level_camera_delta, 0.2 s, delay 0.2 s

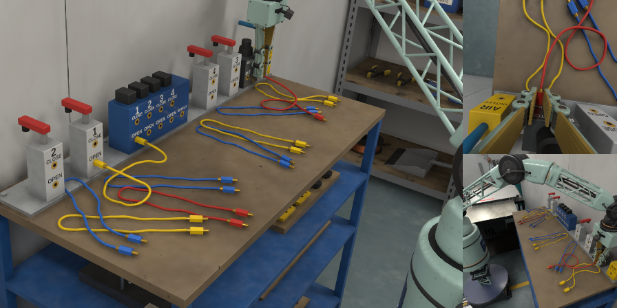R 162 760 1961, 0 100 0, -52 0 -85, 15. Base. Camera 823, 4 48 87, 100 -9 0

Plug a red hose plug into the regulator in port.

R500500499500500500515 B500500500
